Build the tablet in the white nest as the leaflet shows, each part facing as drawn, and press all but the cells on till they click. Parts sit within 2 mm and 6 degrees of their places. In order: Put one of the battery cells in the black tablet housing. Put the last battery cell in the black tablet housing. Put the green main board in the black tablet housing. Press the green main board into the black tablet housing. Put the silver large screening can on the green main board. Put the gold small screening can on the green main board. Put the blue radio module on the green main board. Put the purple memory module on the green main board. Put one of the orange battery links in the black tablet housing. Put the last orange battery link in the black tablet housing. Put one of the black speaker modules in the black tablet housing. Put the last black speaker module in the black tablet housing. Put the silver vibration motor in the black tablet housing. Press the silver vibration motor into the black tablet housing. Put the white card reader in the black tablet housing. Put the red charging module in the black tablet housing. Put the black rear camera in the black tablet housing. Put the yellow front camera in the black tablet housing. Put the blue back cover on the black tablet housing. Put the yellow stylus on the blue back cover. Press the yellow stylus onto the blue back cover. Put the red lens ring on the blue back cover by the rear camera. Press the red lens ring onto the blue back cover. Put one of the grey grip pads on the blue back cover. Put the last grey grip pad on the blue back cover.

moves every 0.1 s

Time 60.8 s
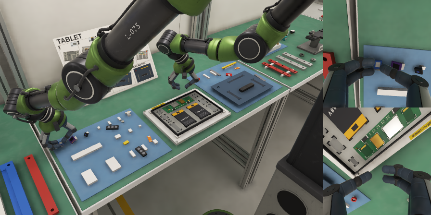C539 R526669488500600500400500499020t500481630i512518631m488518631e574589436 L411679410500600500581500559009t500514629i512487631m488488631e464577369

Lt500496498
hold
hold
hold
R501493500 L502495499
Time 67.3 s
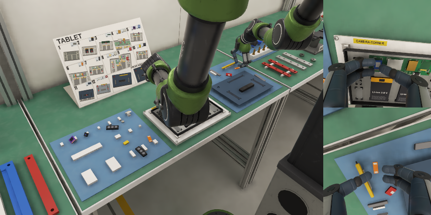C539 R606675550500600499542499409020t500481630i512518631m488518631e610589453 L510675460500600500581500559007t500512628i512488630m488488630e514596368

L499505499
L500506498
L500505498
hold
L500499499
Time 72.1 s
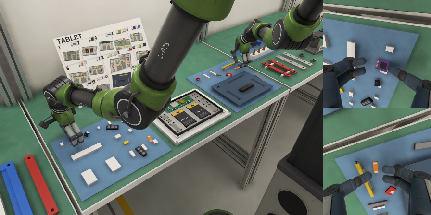C539 R606675550500600499542499409020t500481630i512518631m488518631e610589453 L422678413518596479437528572044t500531629i512470631m488470631e491593364

L507499491
L508500491
L509501491
L509501491
L509500491t500499499
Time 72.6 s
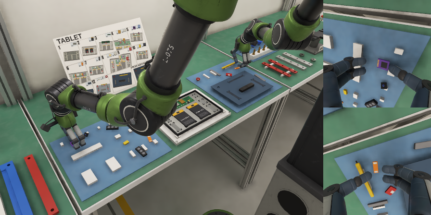C539 R605674550500600499542499409020t500481630i512518631m488518631e610589453 L424678409518596480436527572045t500532630i512470631m488470631e494594361

L510500491
L510501491t500498499
hold
hold
L501500498
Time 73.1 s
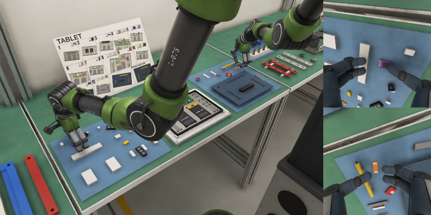C539 R606675550500600499542499409020t500481630i512518631m488518631e610589453 L427678407518596479436527572043t500530629i512470631m488470631e497596359

Lt500500501
Lt500501501
hold
L500499500
L499498501t500502501
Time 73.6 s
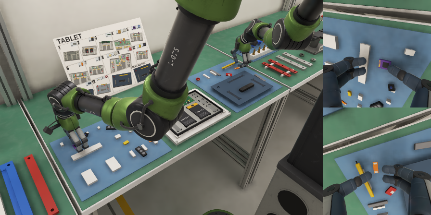C539 R606675550500600499542499409020t500481630i512518631m488518631e610589453 L427678407518596479437528572042t500530629i512470631m488470631e497596359

L498494502
L497489502
L498484501500504501500
L498481501501510501500
L499482501503520502500t500494500i500505500m500505500
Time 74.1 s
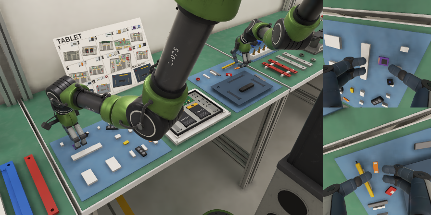C539 R605675550500600499542499409020t500481630i512518631m488518631e610589453 L426674408517596479440527575044t500531630i512470631m488470631e498596359

L499485501505529502500
L499490500506535503500i500505500m500505500
L499495500507537502500t500499499i500501500m500501500
L499498500507538502500t500497498i500502499m500502499
L499499500507538501500t500498500i500502500m500502500
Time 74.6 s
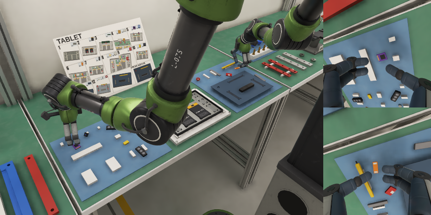C539 R606675550500600499542499409020t500481630i512518631m488518631e610589453 L426670408504598482481519596033t500526629i512475630m488475630e499596356

L499499500507539500500t500498500
L499499500507539499500t500497499i500502499m500502499
L498500499507539498500t500500501i500501500m500501500
L499500499507539497500
L498500499507537497500t500501501i500500501m500500501
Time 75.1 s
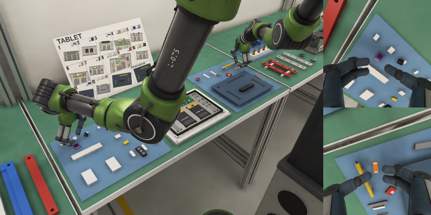C539 R606675550500600499542499409020t500481630i512518631m488518631e610589453 L425670409497600492538509592029t500524630i512477630m488477630e495595357

L498500500506535496500
L498502500505530496500
L499505500503524497500
L500508499502516498500
L500511499
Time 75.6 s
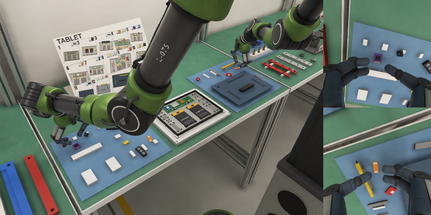C539 R605675550500600499542499409020t500481630i512518631m488518631e610589453 L424672409499600499572501569029t500524630i512477631m488477631e487592360

L501510499
L500506499
hold
hold
L501500499
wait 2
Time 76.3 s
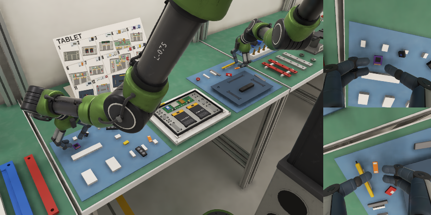C539 R606675550500600499542499409020t500481630i512518631m488518631e610589453 L424674409500600500574500567029t500524630i512477631m488477631e485591361

hold
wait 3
L501505499501501500500t500499500i500501500m500501500
L501511498501502500500t500497498i500502499m500502499
L501514498t500499500i500501500m500501500
L500514498t500497499i500502499m500502499
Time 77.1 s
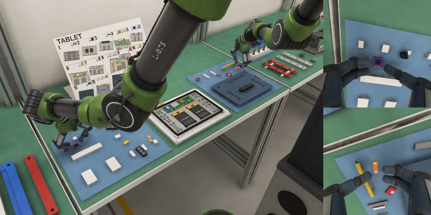C539 R606675550500600499542499409020t500481630i512518631m488518631e610589453 L425678409500600500575500566027t500522629i512478630m488478630e484591361

L500510499500501500500t500498501i500503501m500503501
L499507500t500499500i500501500m500501500
L500503500t500498500i500502500m500502500
Lt500495500i500505500m500505500
L501500499
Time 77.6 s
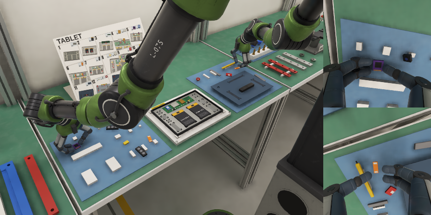C539 R606675550500600499542499409020t500481630i512518631m488518631e610589453 L424681409500600500576500565019t500518629i512482631m488482630e482590362

Lt500496500i500505500m500505500
Lt500496500i500505500m500505500
Lt500499500i500501500m500501500
Lt500498499i500501499m500501499
Li500501498m500501498
L501498499t500497499i500503499m500503499
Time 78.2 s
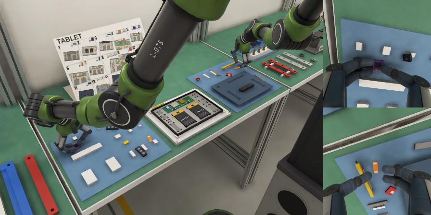C539 R606675550500600499542499409020t500481630i512518631m488518631e610589453 L424681409500600500576500565012t500515629i512485630m488485630e482590362

L501493499t500497499i500503499
L506484502
L516473509
L530470518
L545476526500501500500
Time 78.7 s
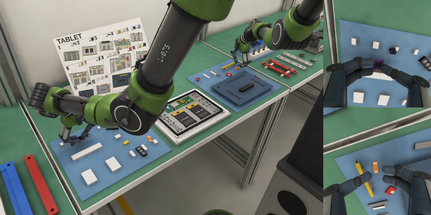C539 R605674550500600499542499409020t500481630i512518631m488518631e610589453 L431672413500600500576500565012t500515629i512486630m488486631e489593361

L554485531
L558493535
L558497536500501499500
L558499535
L558500535501502499500
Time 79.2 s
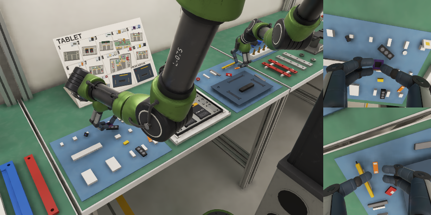C539 R606675550500600499542499409020t500481630i512518631m488518631e610589453 L455670428500600499577500564012t500515629i512486630m488486631e503597359

L558500535
L559500535
L559499535501501500500
L558499535
L558499535501501500500
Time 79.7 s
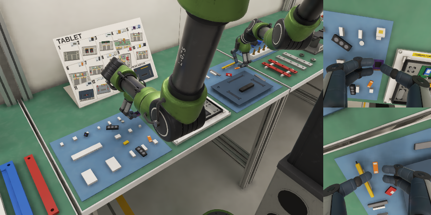C539 R606675550500600499542499409020t500481630i512518631m488518631e610589453 L480670444499600500578501563012t500515629i512486630m488486631e510598359

L558499535501501499500
L558499535501502499500
L558499535
L558499535
L557499535500501499500
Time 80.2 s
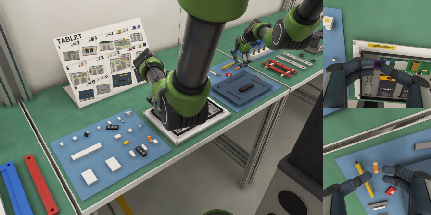C539 R606675550500600499542499409020t500481630i512518631m488518631e610589453 L505670459500600500579500561012t500515629i512486630m488486631e513597365

L557499535
L555499534501501500500
L552500531501501500500
L545502526
L536505521501501499500
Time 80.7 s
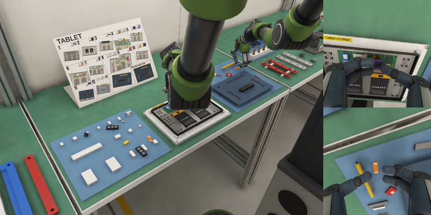C539 R606675550500600499542499409020t500481630i512518631m488518631e610589453 L527670473500600499580501560012t500515629i512486630m488486631e517593378

L524508513
L512510506
L504510501
hold
hold
